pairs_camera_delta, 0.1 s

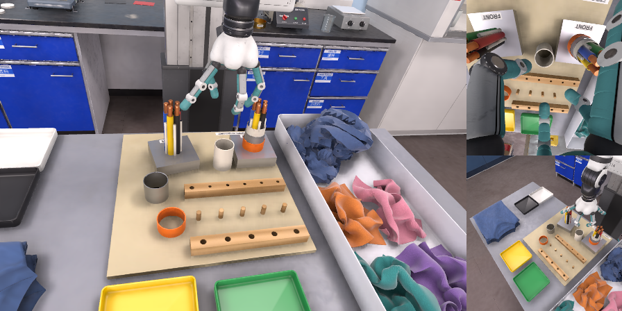R -8 -129 686, -11 77 63, 81 43 -39, 66, tips 0 -41 146, 110 -35 132, 24 33 146, -24 33 146, -112 -36 130. Camera 548, 11 -77 -63

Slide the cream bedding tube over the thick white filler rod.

position x=-1 y=+5 z=+4 rotation rx=+0.0 ry=+0.1 rz=+0.0 grip=+1 thumb thumb_x=+0 thumb_y=+0 thumb_z=+0 index index_x=+3 index_y=-1 index_z=-4 middle middle_x=+0 middle_y=+0 middle_z=+0 ring ring_x=+0 ring_y=+0 ring_z=+0 little little_x=+0 little_y=+0 little_z=+1
